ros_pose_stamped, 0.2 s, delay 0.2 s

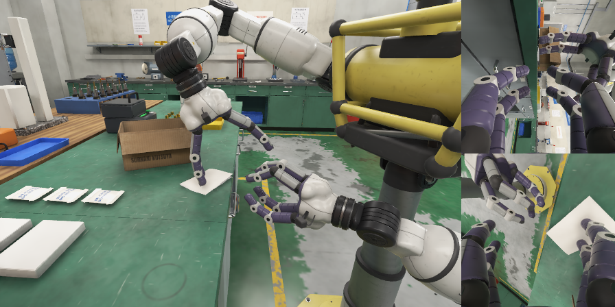R 480 -211 77, -45 7 -89, 88 -14 -46, 202, tips 29 -117 235, 29 116 235, -29 117 235, -29 -116 235. L 419 -149 4, 63 -78 0, 0 0 100, 42, tips 30 33 234, 29 -34 235, -29 -33 234, -29 34 235. Camera 697 477 376, -27 -89 -36, -96 29 1
right_pose: {position: {x: 0.4799, y: -0.2108, z: 0.0766}, orientation: {x: -0.738, y: -0.632, z: 0.155, w: 0.179}}
right_gripper: {position: 0.2017}
right_thumb: {thumb_x: 0.0295, thumb_y: -0.1167, thumb_z: 0.2346}
right_index: {index_x: 0.0295, index_y: 0.1164, index_z: 0.2345}
right_middle: {middle_x: -0.0295, middle_y: 0.1174, middle_z: 0.2346}
right_ring: {ring_x: -0.0295, ring_y: -0.1165, ring_z: 0.2347}
left_pose: {position: {x: 0.4191, y: -0.1489, z: 0.0036}, orientation: {x: 0.666, y: 0.234, z: 0.236, w: 0.667}}
left_gripper: {position: 0.0417}
left_thumb: {thumb_x: 0.0296, thumb_y: 0.0334, thumb_z: 0.2343}
left_index: {index_x: 0.0295, index_y: -0.0339, index_z: 0.2345}
left_middle: {middle_x: -0.0295, middle_y: -0.0333, middle_z: 0.2342}
left_ring: {ring_x: -0.0295, ring_y: 0.0339, ring_z: 0.2346}

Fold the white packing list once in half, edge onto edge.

right_pose: {position: {x: 0.4534, y: -0.2014, z: 0.0760}, orientation: {x: -0.737, y: -0.631, z: 0.157, w: 0.186}}
right_thumb: {thumb_x: 0.0295, thumb_y: -0.1166, thumb_z: 0.2347}
right_index: {index_x: 0.0295, index_y: 0.1166, index_z: 0.2345}
right_middle: {middle_x: -0.0295, middle_y: 0.1165, middle_z: 0.2352}
right_ring: {ring_x: -0.0295, ring_y: -0.1163, ring_z: 0.2347}
left_pose: {position: {x: 0.4193, y: -0.1492, z: 0.0036}, orientation: {x: 0.667, y: 0.234, z: 0.236, w: 0.667}}
left_gripper: {position: 0.0413}
left_thumb: {thumb_x: 0.0296, thumb_y: 0.0331, thumb_z: 0.2343}
left_index: {index_x: 0.0295, index_y: -0.0336, index_z: 0.2345}
left_middle: {middle_x: -0.0295, middle_y: -0.0325, middle_z: 0.2341}
left_ring: {ring_x: -0.0295, ring_y: 0.0337, ring_z: 0.2345}
